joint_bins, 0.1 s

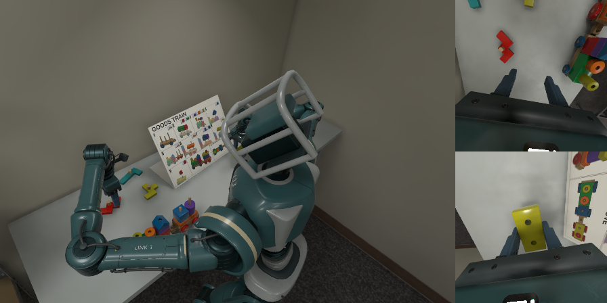R joints 109 87 -116 130 -93 84 -44, 318 -349 86, 0 0 -100, 100 -6 0, 44. L joints 89 43 -80 89 -91 100 -56, 510 229 165, 0 0 -100, -98 20 0, 58. Torso joints 405. Base. Camera -110 532 938, 37 -65 -66, -83 -55 8

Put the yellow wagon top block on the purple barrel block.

126 113 132 134 131 127 150 81 128 128 128 128 128 128 128 135 128 128 128 128
